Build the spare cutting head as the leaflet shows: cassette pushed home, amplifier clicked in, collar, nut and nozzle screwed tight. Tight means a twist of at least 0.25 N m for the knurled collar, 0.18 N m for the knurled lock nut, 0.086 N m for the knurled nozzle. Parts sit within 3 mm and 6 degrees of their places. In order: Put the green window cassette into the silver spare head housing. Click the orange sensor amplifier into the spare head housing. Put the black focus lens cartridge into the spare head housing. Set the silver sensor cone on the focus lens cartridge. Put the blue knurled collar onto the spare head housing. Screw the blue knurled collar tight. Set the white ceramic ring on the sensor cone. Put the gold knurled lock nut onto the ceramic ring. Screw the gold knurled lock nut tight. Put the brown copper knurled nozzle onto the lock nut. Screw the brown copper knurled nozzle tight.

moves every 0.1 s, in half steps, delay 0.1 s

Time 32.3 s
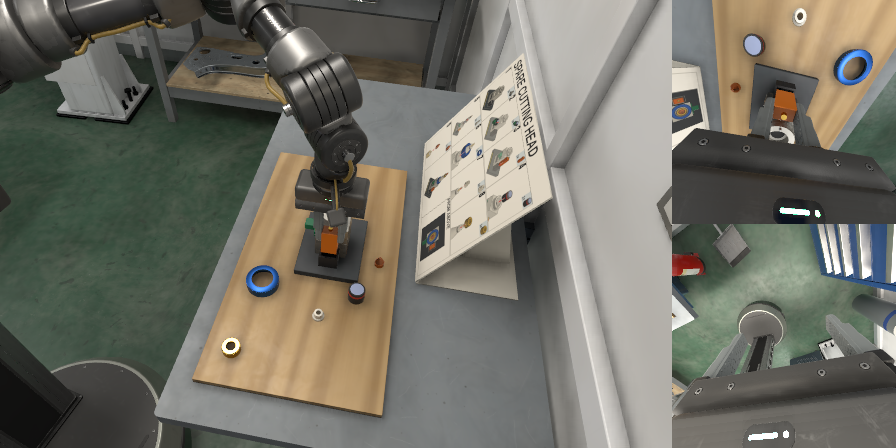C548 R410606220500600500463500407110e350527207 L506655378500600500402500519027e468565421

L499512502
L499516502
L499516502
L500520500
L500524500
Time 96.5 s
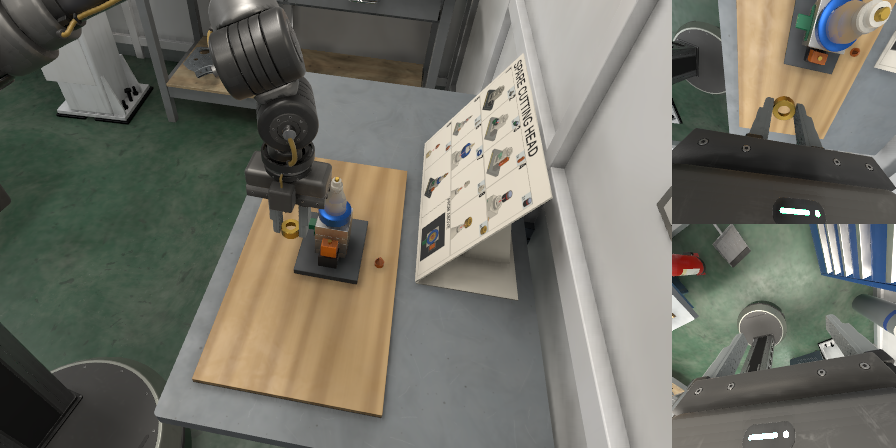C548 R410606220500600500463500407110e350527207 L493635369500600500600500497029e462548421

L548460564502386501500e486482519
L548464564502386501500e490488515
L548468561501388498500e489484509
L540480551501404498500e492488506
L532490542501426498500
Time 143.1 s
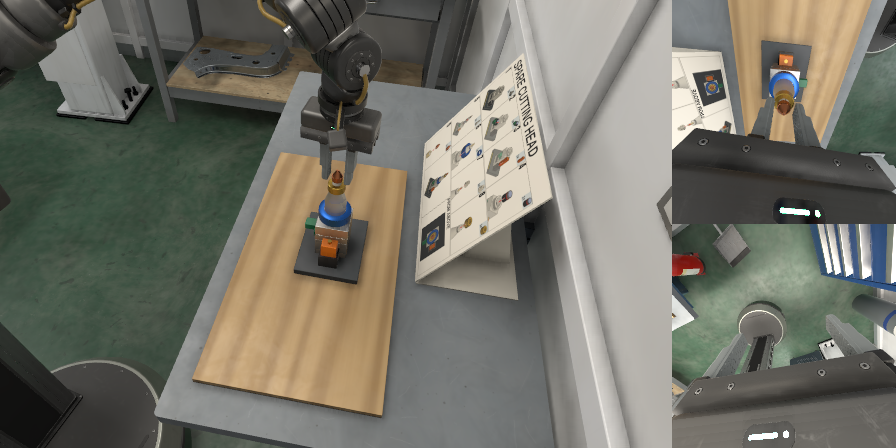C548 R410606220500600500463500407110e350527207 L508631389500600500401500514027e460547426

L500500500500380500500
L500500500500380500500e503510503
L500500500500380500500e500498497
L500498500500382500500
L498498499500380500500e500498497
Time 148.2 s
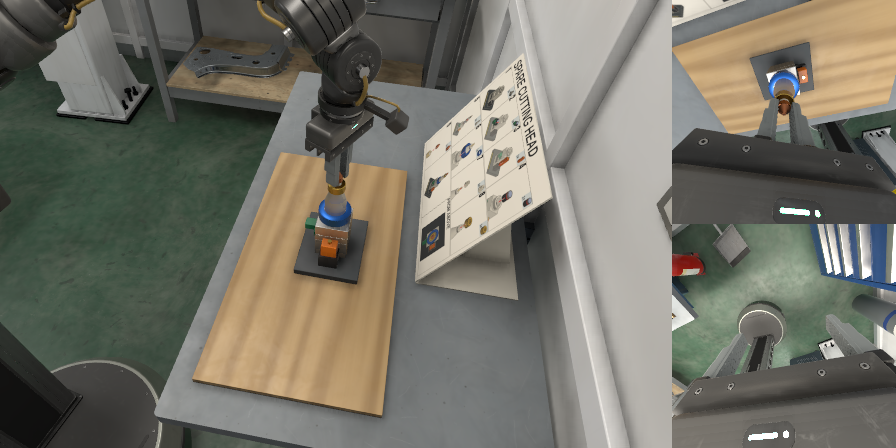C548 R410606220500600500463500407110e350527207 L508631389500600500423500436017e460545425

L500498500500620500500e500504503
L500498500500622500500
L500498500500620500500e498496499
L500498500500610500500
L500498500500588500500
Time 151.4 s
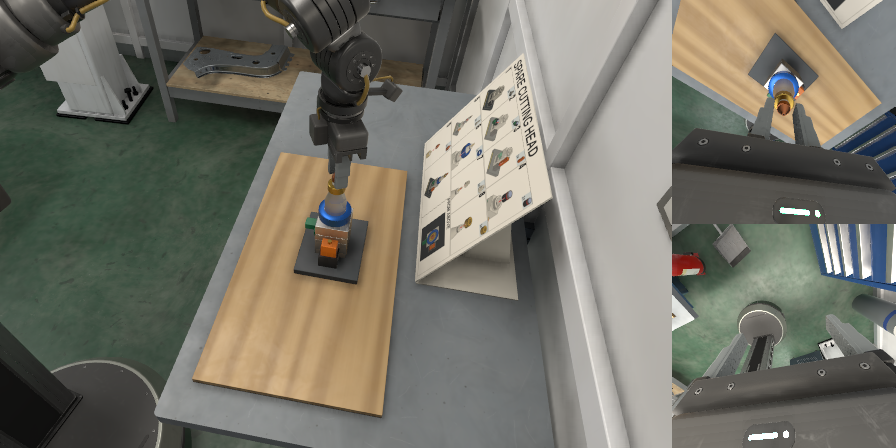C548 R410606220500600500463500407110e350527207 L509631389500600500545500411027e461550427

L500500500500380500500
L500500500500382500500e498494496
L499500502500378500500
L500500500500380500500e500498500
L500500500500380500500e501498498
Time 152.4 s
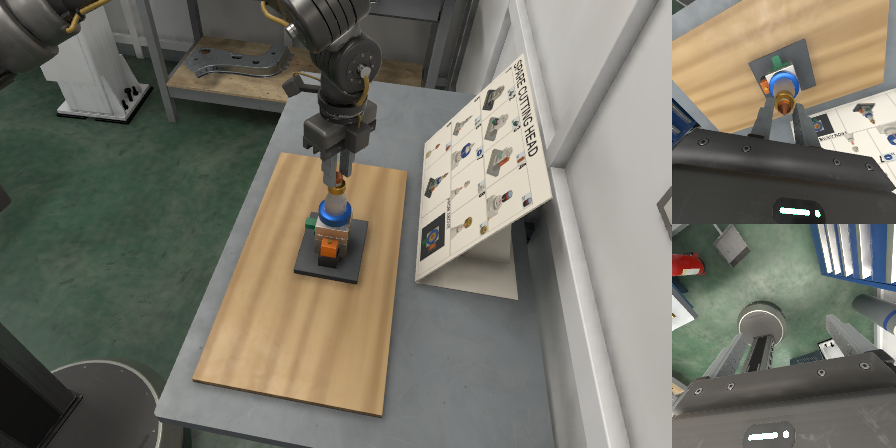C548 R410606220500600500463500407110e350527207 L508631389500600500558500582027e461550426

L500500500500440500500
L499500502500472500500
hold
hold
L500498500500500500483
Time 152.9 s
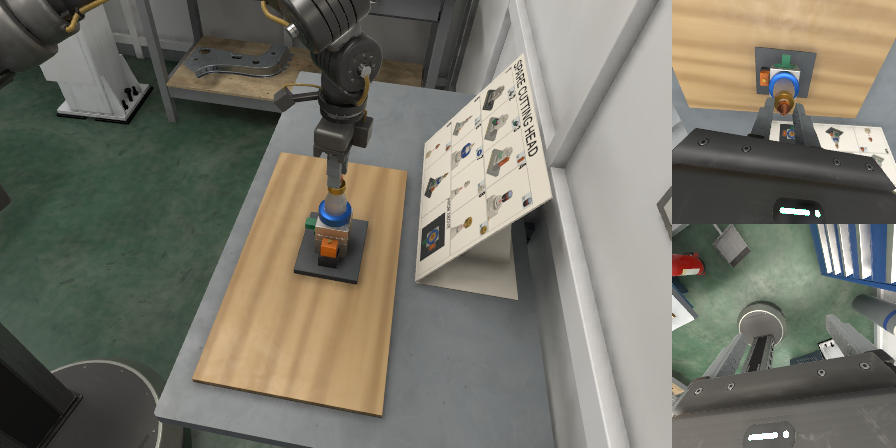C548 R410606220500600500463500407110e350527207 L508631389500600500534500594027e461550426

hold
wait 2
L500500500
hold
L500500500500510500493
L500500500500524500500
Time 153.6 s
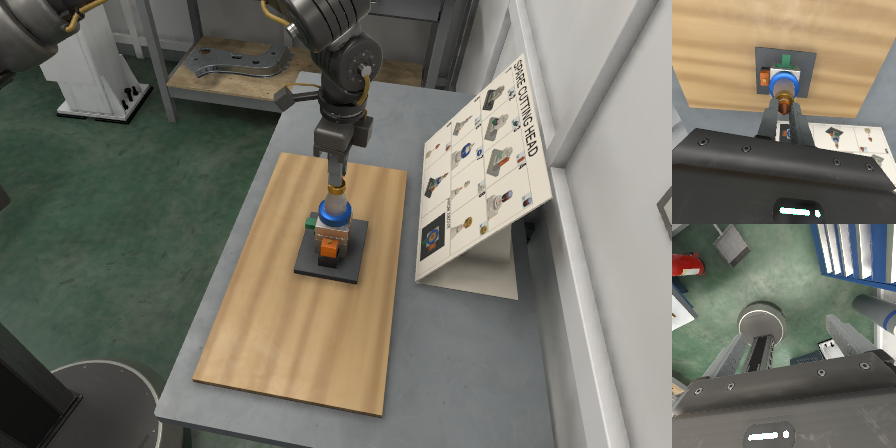C548 R410606220500600500463500407110e350527207 L508631389500600500534500594017e461549426

L500500500500554500500
L500500500500586500500e494484495
L500500500500610500500
L500500500500618500500
L500500500500618500500
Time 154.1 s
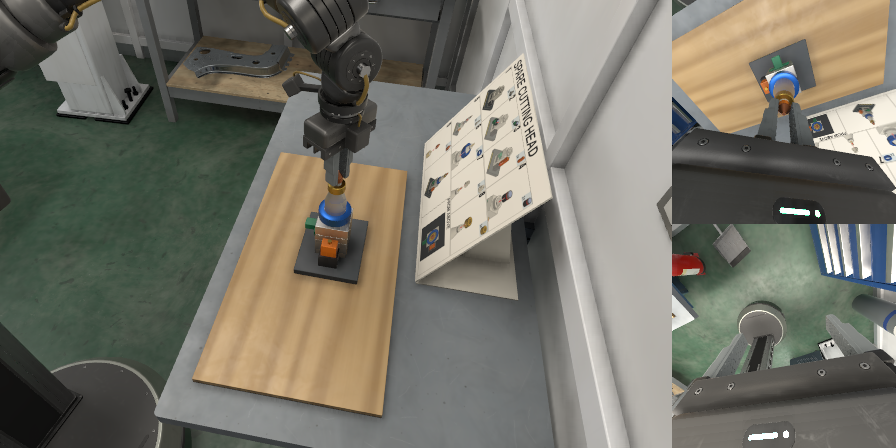C548 R410606220500600500463500407110e350527207 L508631389500600500584500554017e460546425

L500500500500618500500
L500500500500620500500e500502500
L500500500500620500500
L500500500500618500500e502506504
L500500500500622500500
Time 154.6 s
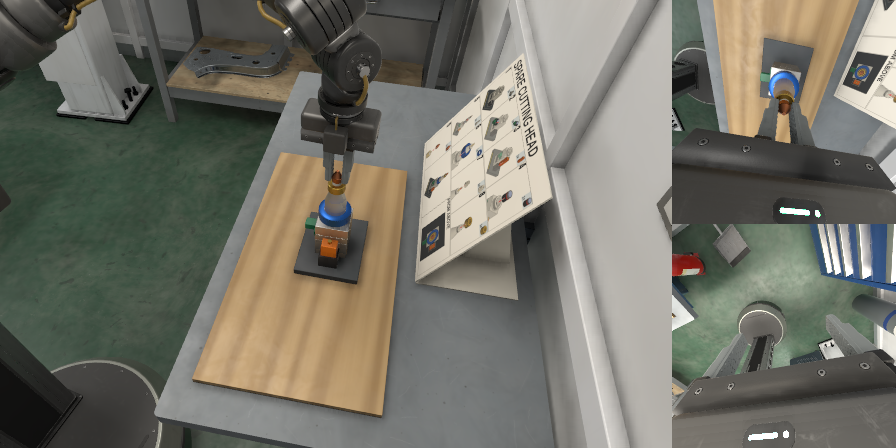C548 R410606220500600500463500407110e350527207 L508631389500600500589500455017e460546425

L500500500500620500500e500500500
L500500500500620500500
L500500500500620500500e500502503
L500500500500620500500
L500500500500618500500e500504503
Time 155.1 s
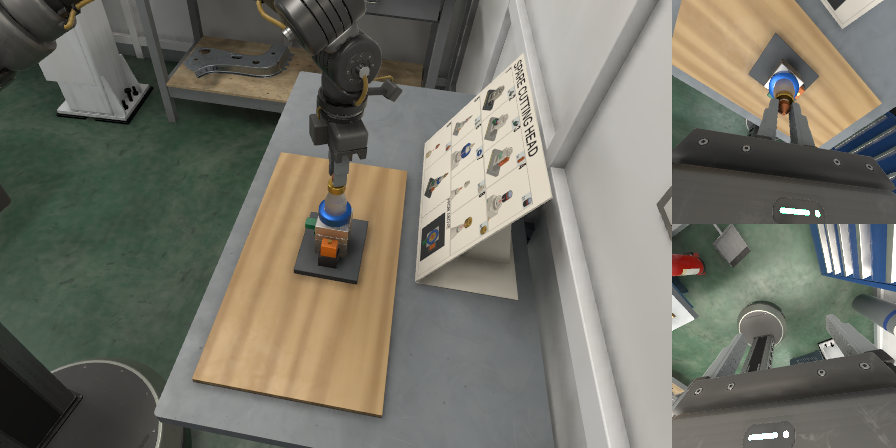C548 R410606220500600500463500407110e350527207 L508631389500600500506500400017e460545425

L500500500500620500500e500504503
L500500500500620500500
L500500500500620500500e500502503
L500500500500620500500
L500500500500620500500e500502503
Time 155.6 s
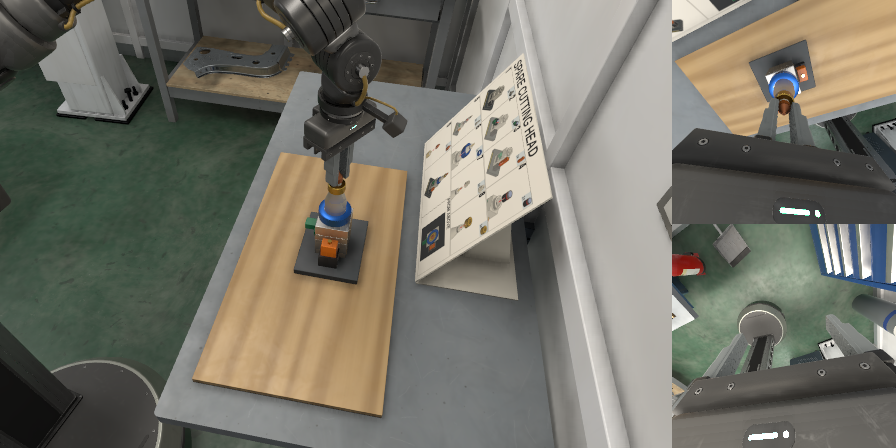C548 R410606220500600500463500407110e350527207 L508631389500600500417500444017e460546425

L500500500500620500500
L500500500500620500500e500504503
L500500500500608500500
L500500500500588500500
L500500500500562500500
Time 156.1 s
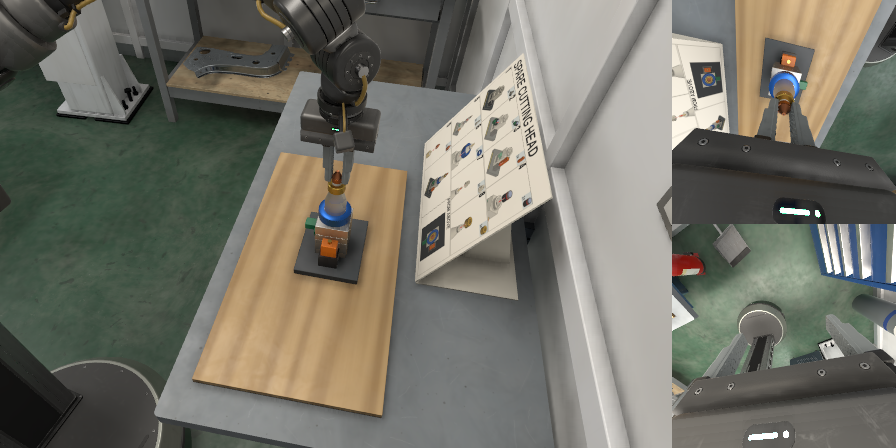C548 R410606220500600500463500407110e350527207 L508631389500600500407500538017e459545425

L500500500500530500500
hold
hold
L500500500500500500510
hold
hold
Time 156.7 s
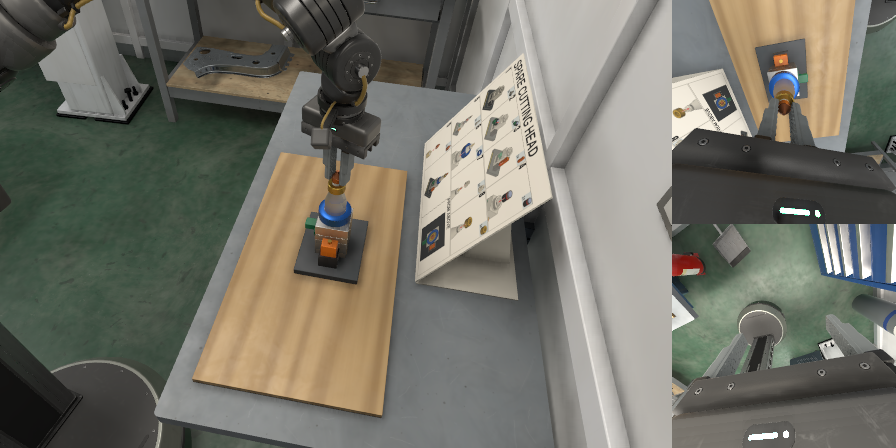C548 R410606220500600500463500407110e350527207 L508631389500600500417500555017e459545424

hold
L499496502
L499478504
L497458513
L487440539
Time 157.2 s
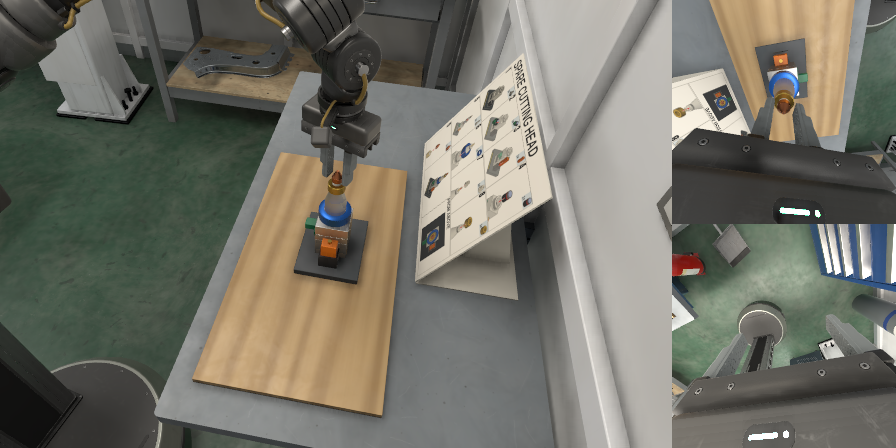C548 R410606220500600500463500407110e350527207 L509628389500600500417500555027e458542425

L479436569
L472444592
L470456607500500500540
L470468610500500500540
L471476605502500501540
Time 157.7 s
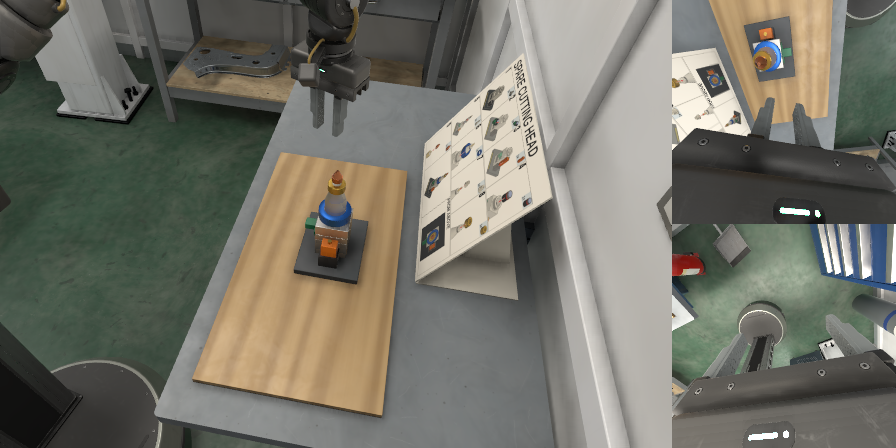C548 R410606220500600500463500407110e350527207 L503615409501600499417501555034e447537441

L477486584502500501529
L484492558
L492496530
hold
hold
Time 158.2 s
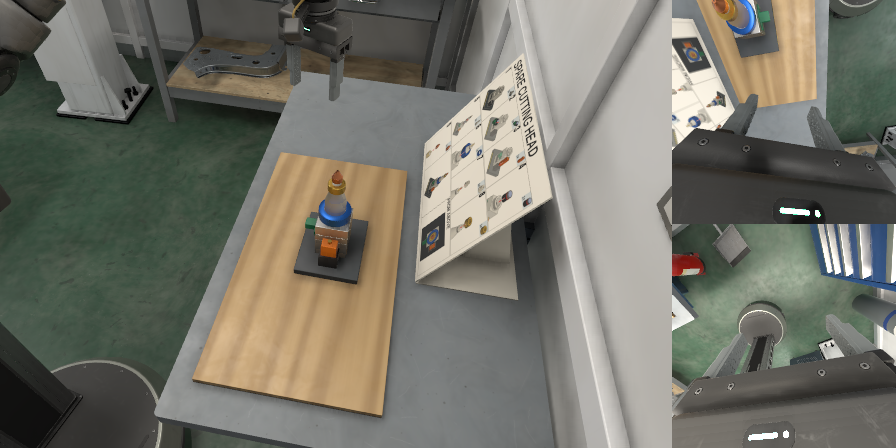C548 R410606220500600500463500407110e350527207 L498612425500600499417501555070e442538450

hold
hold
hold
hold
hold
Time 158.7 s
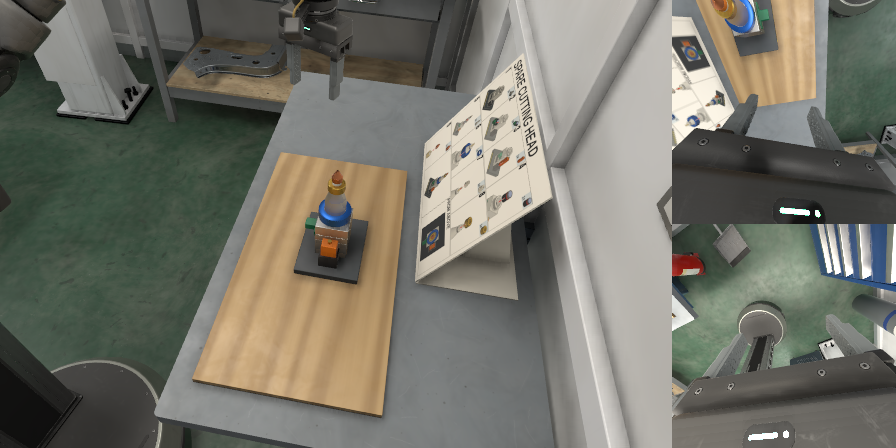C548 R410606220500600500463500407110e350527207 L498612425500600500417500555070e442538450

hold
hold
hold
hold
hold
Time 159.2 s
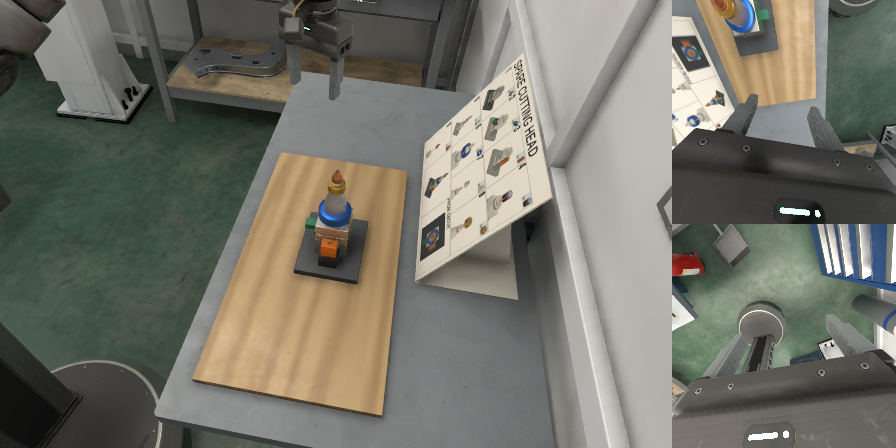C548 R410606220500600500463500407110e350527207 L498612425500600500417500555070e442538450

done
